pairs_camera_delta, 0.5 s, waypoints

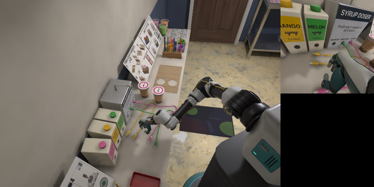R 22 253 1180, -17 86 49, -60 -49 64, 12, tips 17 28 107, 17 66 108, 6 43 74, -10 40 67, -22 39 60. Base. Camera 1099, -10 -67 -74

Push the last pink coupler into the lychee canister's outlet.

position x=+44 y=+24 z=+7 rotation rx=-1.4 ry=-11.1 rz=-13.4 grip=-1 thumb thumb_x=+0 thumb_y=+0 thumb_z=+0 index index_x=+0 index_y=+0 index_z=+0 middle middle_x=+1 middle_y=+0 middle_z=+0 ring ring_x=-1 ring_y=+0 ring_z=+0 little little_x=+1 little_y=+0 little_z=-1 | base forward=+0 left=+0 turn_left=+0.0
